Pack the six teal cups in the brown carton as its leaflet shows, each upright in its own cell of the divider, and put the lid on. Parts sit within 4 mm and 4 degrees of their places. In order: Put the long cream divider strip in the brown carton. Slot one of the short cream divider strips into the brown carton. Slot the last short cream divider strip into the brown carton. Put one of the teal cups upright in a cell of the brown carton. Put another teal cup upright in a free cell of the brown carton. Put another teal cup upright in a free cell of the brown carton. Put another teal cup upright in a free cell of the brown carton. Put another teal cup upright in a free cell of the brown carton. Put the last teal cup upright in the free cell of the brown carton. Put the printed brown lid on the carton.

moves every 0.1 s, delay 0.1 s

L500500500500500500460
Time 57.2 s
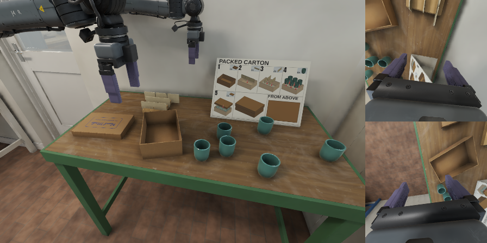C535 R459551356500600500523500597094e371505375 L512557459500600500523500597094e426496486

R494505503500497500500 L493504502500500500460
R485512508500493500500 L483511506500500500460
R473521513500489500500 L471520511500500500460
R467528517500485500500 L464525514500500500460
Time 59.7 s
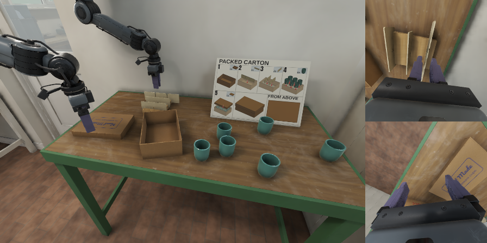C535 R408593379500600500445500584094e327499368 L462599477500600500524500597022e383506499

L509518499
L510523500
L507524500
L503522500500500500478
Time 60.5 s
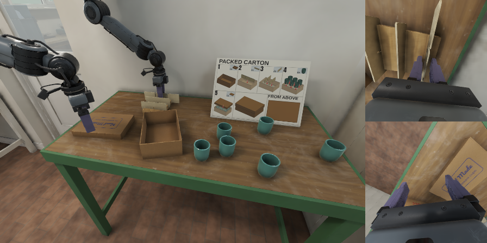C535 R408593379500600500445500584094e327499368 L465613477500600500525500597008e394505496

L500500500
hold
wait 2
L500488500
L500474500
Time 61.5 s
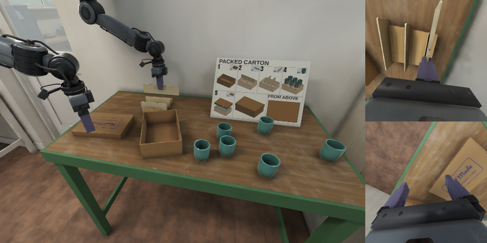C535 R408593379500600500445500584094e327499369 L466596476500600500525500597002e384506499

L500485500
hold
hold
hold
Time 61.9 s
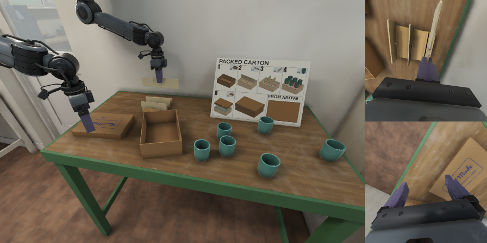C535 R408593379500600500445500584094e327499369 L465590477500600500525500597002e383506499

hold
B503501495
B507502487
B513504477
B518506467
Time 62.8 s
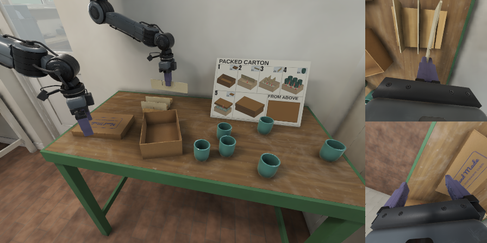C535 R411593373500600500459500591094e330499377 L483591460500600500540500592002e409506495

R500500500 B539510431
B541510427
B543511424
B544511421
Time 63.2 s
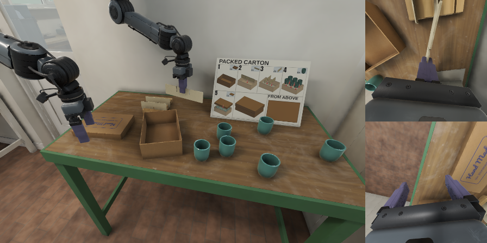C535 R413593364500600500480500598094e335499385 L503590434500600500559500581002e438506483

B545511420
B545512420
B545512421
B543511423
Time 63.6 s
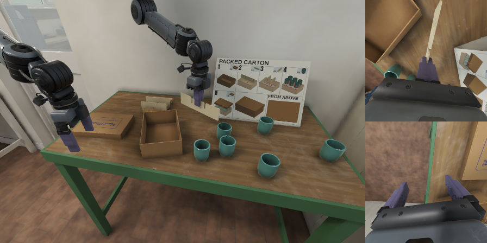C535 R414593354500600500504500600094e343499393 L518590399500600500577500564002e467506463

B541510427
B538510432
B535510438
B531509444
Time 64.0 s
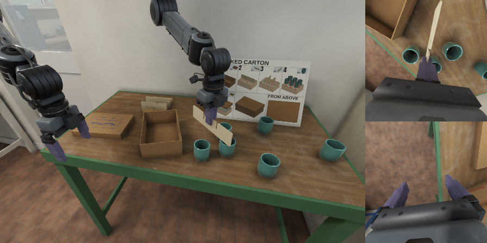C535 R412593344500600500526500597094e351499398 L523590366500600500589500546002e487506441

B527508451
B523507459
B518506468
B513504477
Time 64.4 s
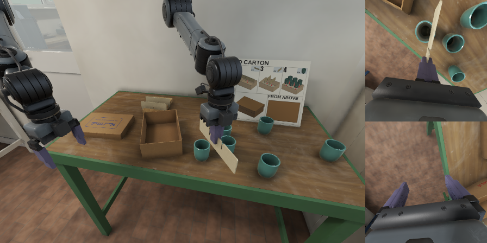C535 R410593339500600500539500592094e357499401 L523590345500600500594500533002e497506425

B507502486
hold
hold
hold
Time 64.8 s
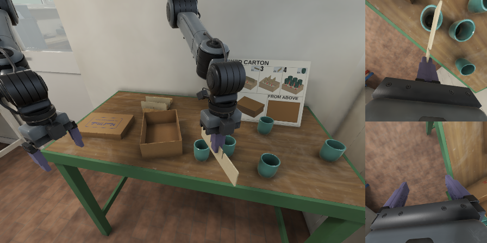C535 R409593338500600500542500591094e358499401 L522590340500600500595500530002e498506422

hold
L491500510500501500500
L481500522500502500500
L472500532500503500500
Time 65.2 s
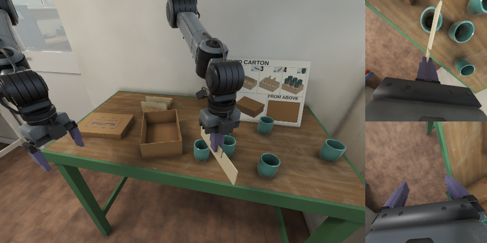C535 R409593338500600500542500591094e358499401 L520590343500600500596500529002e497505427

L468499537500504500500
L466499540500504500500
L465499540500503500500
L465500540500503500500
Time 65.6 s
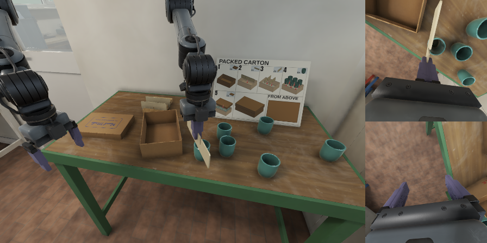C535 R409593338500600500542500591094e358499401 L505590359500600500597500524002e496501444

L465500540500504501500
L465499540500504501500
L465499540500504500500
L466500540500504500500
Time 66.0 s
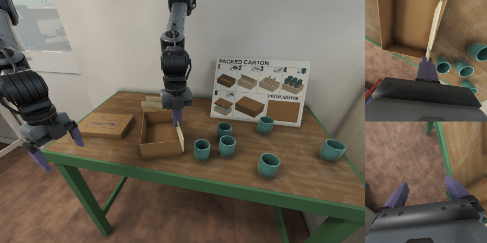C535 R409593338500600500542500591094e358499401 L489590375500600500598500518002e501495458

L467501538500504500500
L473504530501503500500
L482507520501502500500
L491505510
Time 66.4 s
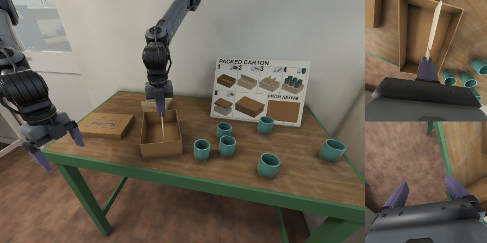C535 R409593338500600500542500591094e358499401 L475591390500600500599500513002e505493462

L497502504500501501500
L500500500
L500500499500500500500
hold
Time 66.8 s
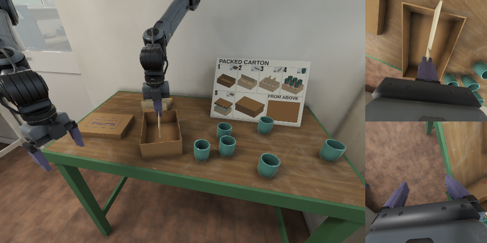C535 R409593338500600500542500591094e358499401 L474592391500600500599500512002e505493462

hold
hold
L501504500
L501508500
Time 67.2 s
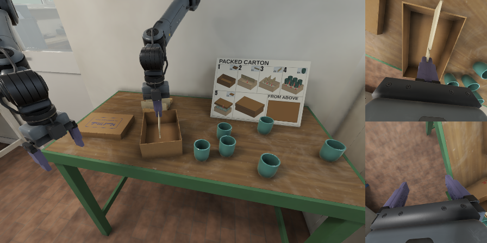C535 R409593338500600500542500591094e358499401 L474592391500600500599500512002e505493462

L500511500
L500514500
L500517500
L500519500
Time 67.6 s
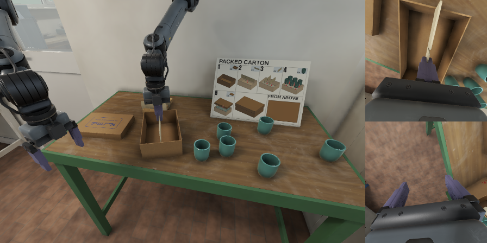C535 R409593338500600500542500591094e358499401 L474599391500600500599500512002e502494460

L500522500
L501525500
L500524500
L500522500
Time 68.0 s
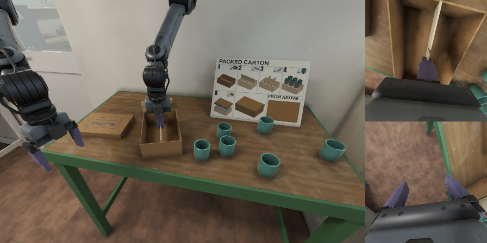C535 R409593338500600500542500591094e358499401 L474609391500600500599500512002e499496456

L500515499
L500508500
L500504500
L500502500500500500514
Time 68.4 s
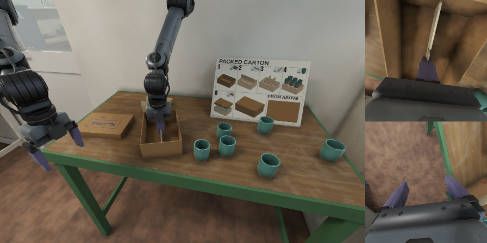C535 R409593338500600500542500591094e358499401 L474614391500600500599500512002e497498453

L500501500500500500506
hold
hold
hold
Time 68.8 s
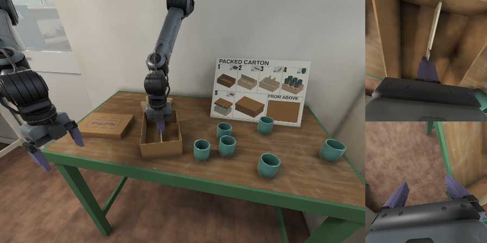C535 R409593338500600500542500591094e358499401 L474614391500600500599500512005e497498453

hold
hold
hold
hold
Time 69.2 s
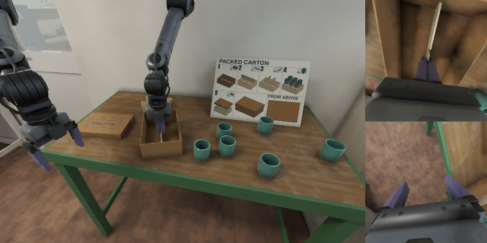C535 R409593338500600500542500591094e358499401 L474614391500600500599500512005e497498453

hold
hold
hold
hold
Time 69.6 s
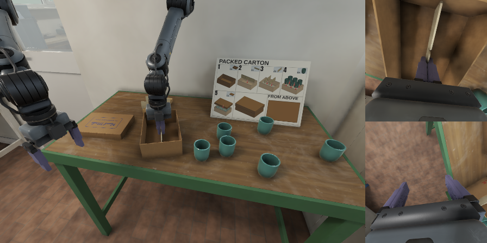C535 R409593338500600500542500591094e358499401 L474614391500600500599500512005e497498453

hold
L500500500500500500514
hold
hold
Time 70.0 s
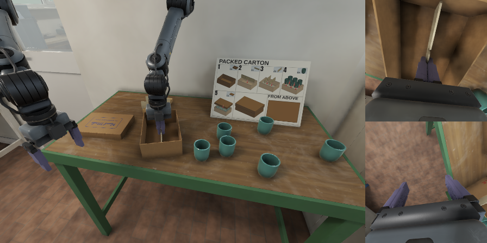C535 R409593338500600500542500591094e358499401 L474614391500600500599500512005e497498453

hold
hold
hold
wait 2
L500487500
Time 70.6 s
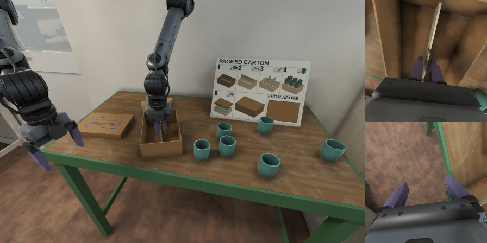C535 R409593338500600500542500591094e358499401 L474614391500600500599500512019e497498453

L500472501500501500500
L499463506500505500500
L498461511500510500505
L496470516500514500500
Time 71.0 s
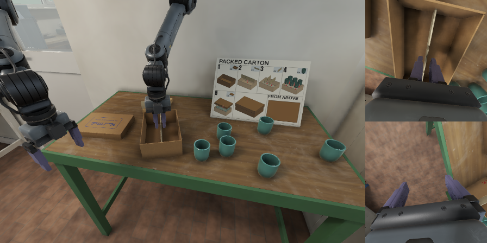C535 R409593338500600500542500591094e358499401 L474602393500600500600500507019e504493461

L495482519500517500500
L495491520500518500500
L495495520500518500497
L495498520500518500500
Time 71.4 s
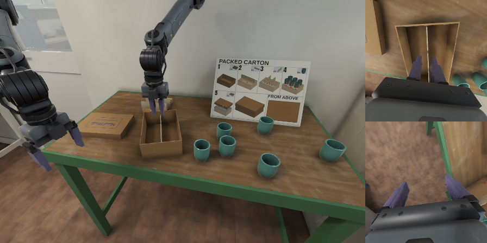C535 R409593338500600500542500591094e358499401 L471594401500600500598500482024e514490464

L495499520500518500500
L496499519500518500500
L495499519500518500500
L495499520500518500500
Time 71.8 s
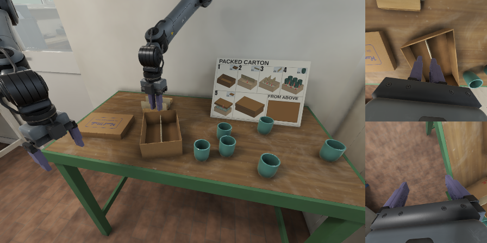C535 R409593338500600500542500591094e358499401 L469594409500600500590500456021e521489463

L495499520500518500500
L495499519500518500500
L495499520500518500500
L495499520500517500500
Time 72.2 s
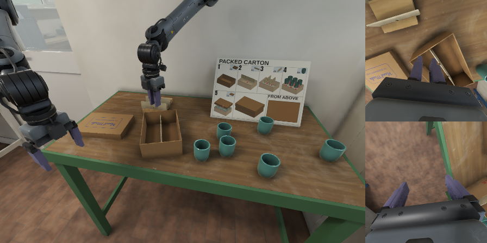C535 R409593338500600500542500591094e358499401 L466593418500600500574500433021e526489461

L496500520500517500500
L495500519500518500500
L495499519501518500500
L495499520501518500500
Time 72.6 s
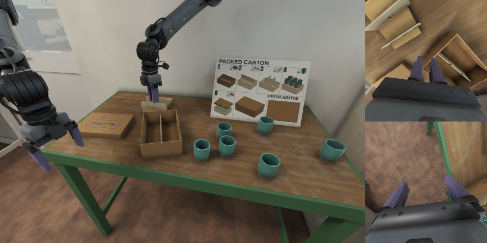C535 R409593338500600500542500591094e358499401 L464593426500600500553500415021e529489459

L496499520500518500500
L495499520500518500500
L495499519500517500500
L495500518500517500500
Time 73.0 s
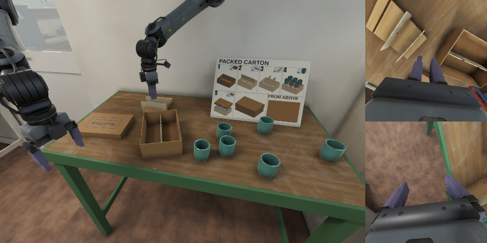C535 R409593338500600500542500591094e358499401 L461592435500600500528500404021e531489457

L495501519500518500500
L495501517500518500500
L495502516500518500500
L496504515500518500500
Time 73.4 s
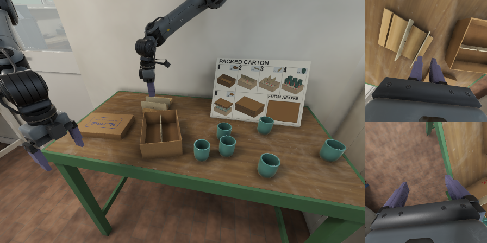C535 R409593338500600500542500591094e358499401 L459593443500600500501500400021e530491455

L498507512500517500500
L498508508500513500500
L499507504500510500500
L499504501
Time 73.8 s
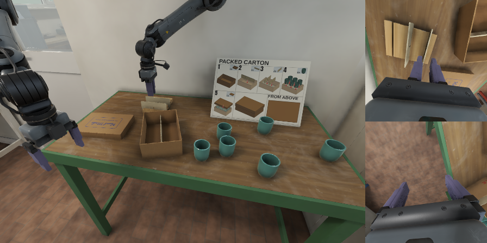C535 R409593338500600500542500591094e358499401 L458596447500600500478500402021e529492453

hold
L500500500
hold
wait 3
L494508502
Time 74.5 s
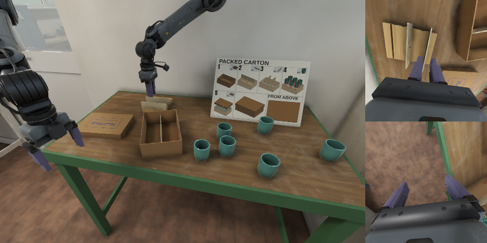C535 R409593338500600500542500591094e358499401 L458596447500600500476500403021e529492452

L489516504500501500500
L488521504
L492524503
L496524501
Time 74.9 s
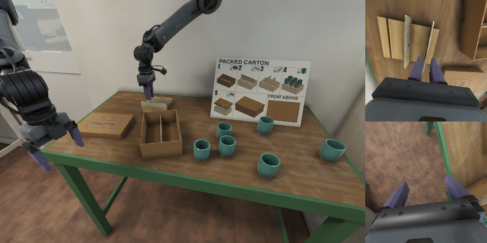C535 R409593338500600500542500591094e358499401 L453604449500600500475500403021e521495452

L498522500501500500478
L499516501
L499510500
L500504501500500501500
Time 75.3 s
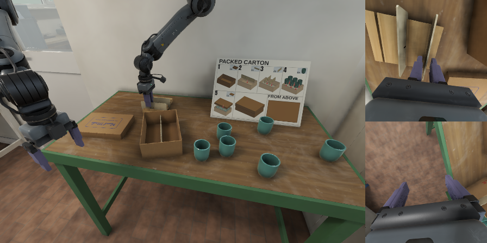C535 R409593338500600500542500591094e358499401 L452612449500600500475501403021e516497451

hold
L501500500
hold
hold
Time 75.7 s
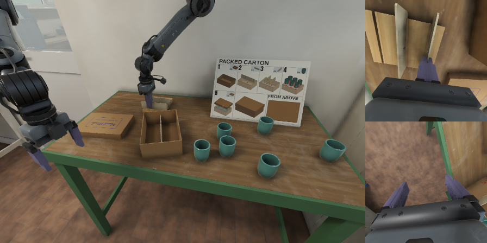C535 R409593338500600500542500591094e358499401 L453613449500600500475500403002e517497451

hold
L500487500
L500474499
L501462498e520494499
L501456494500499500500e521495496
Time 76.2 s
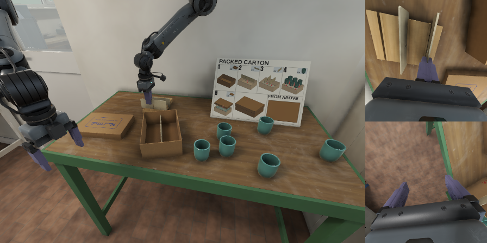C535 R409593338500600500542500591094e358499401 L453605449500600500475500403002e523495452

L504460481500497499500
L507470468499495499500
L509484457499494500500
L510495452500493500500
